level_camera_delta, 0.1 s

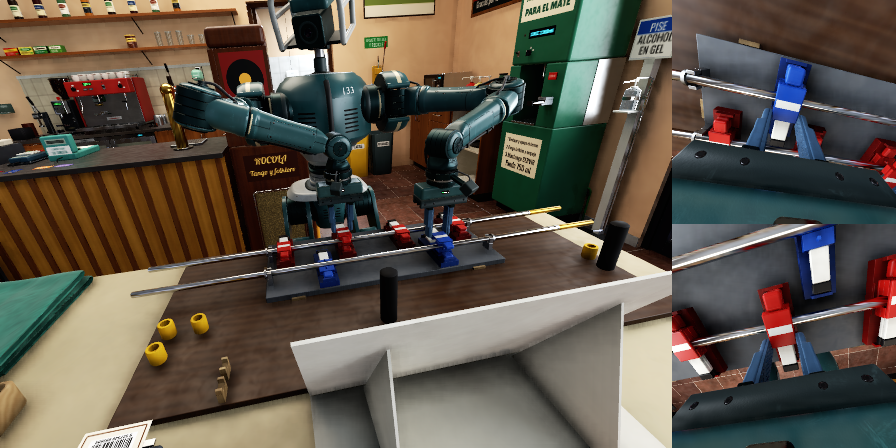R -11 353 731, 0 100 0, -98 0 -17, 33. L 221 352 672, 0 100 0, -99 0 -17, 33. Base. Camera 438, -3 43 90, 100 7 0

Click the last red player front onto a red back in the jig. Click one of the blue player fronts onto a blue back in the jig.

R500503499500500500467 L500503500500500500467 B500500500
